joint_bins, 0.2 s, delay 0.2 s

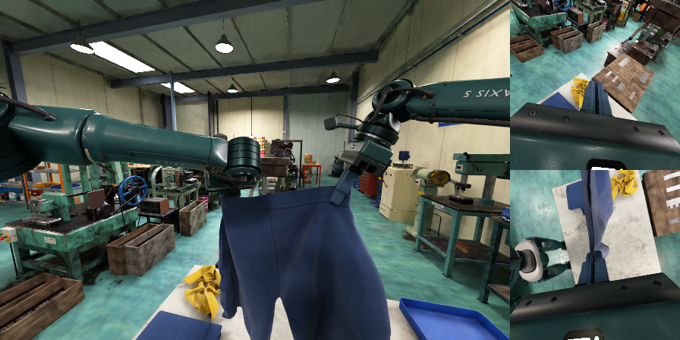R joints 138 19 -119 63 -26 86 -50, 501 -60 584, 1 44 -90, 100 -2 0, 3. L joints 145 27 -123 102 -106 87 99, 550 221 571, 72 51 -47, 58 -82 0, 3. Torso joints 503. Base. Head 14 8. Camera 120 23 692, 96 24 -14, 24 -97 0

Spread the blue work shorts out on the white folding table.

130 116 126 109 123 148 123 1 124 125 123 135 125 125 140 0 127 128 128 128 128 128
